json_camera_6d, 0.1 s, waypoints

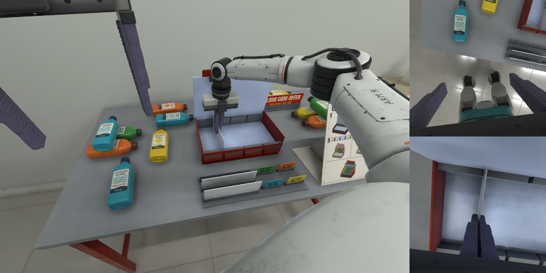R 57 -28 696, 0 73 68, 98 -12 13, 2. L -151 -23 224, 0 73 68, 87 -34 37, 128. Base. Head -30 43. Camera 548, 0 -73 -68
{"right": {"position": [0.057, -0.028, 0.696], "rotation": [-0.173, -0.674, 0.718, 0.985, -0.117, 0.128], "gripper": 0.002}, "left": {"position": [-0.151, -0.023, 0.224], "rotation": [-0.500, -0.592, 0.632, 0.866, -0.341, 0.366], "gripper": 0.128}, "base": [0.000, 0.000, 0.000], "head": [-0.524, 0.752]}

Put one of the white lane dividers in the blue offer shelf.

{"right": {"position": [0.057, -0.028, 0.697], "rotation": [-0.175, -0.674, 0.718, 0.985, -0.120, 0.127], "gripper": 0.020}, "left": {"position": [-0.151, -0.023, 0.224], "rotation": [-0.501, -0.591, 0.632, 0.866, -0.342, 0.366], "gripper": 0.128}, "base": [0.000, 0.000, 0.000], "head": [-0.538, 0.749]}
